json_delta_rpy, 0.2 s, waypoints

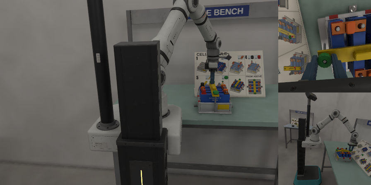R 556 -298 122, 0 0 -100, -100 5 0, 28. Base. Camera -898 -154 532, 93 20 -31, 19 -98 -6

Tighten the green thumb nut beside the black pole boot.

{"arm": {"position": {"x": 0.2, "y": 0.1, "z": -0.2}, "rotation": {"roll": 0.0, "pitch": 0.0, "yaw": -1.1}, "grip": 0.39}, "base": {"forward": 0.1, "left": 0.0, "turn_left": 0.0}}
